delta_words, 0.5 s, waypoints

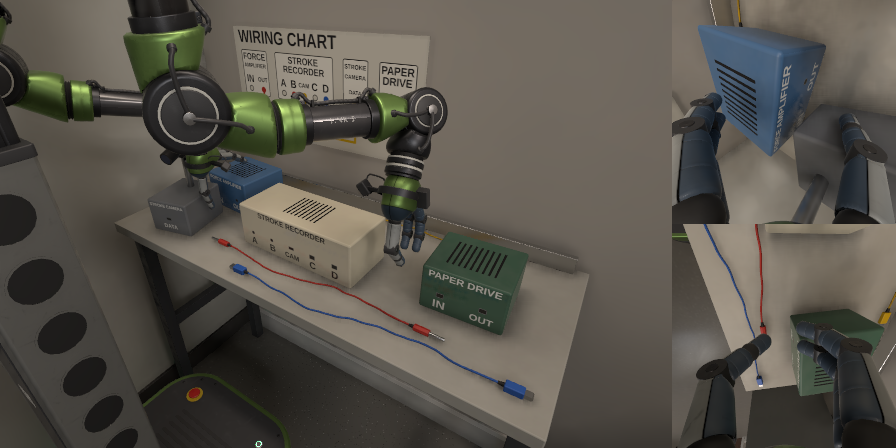R 114 419 596, 12 99 6, 52 -12 85, 28, tips 0 -23 145, 12 22 147, -12 22 147. L -307 460 990, 23 79 57, -49 60 -63, 126, tips 0 73 146, 12 -74 147, -12 -74 147. Base. Camera 561, -1 52 86, 100 2 0

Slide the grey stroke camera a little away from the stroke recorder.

R right 15 up 3 near 35 tipnear 1 cw 1 tipleft 3 open 1t500499501i500500499m500500499 L right 3 up 15 near 8 cw 2 tipleft 2t500513494 B500500500
